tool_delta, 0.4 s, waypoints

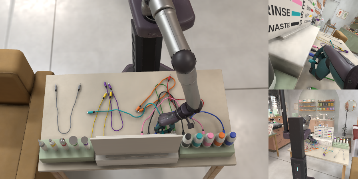R 117 1746 612, -21 92 -34, -97 -23 -1, 1, tips 17 35 106, 18 57 109, 7 45 62, -10 43 56, -22 42 51. Base. Camera 2581, -1 90 44, 100 1 0

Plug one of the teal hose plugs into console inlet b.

R501501500500500500499t504521487i505480485m500500500r500499500l501499500 B500500500
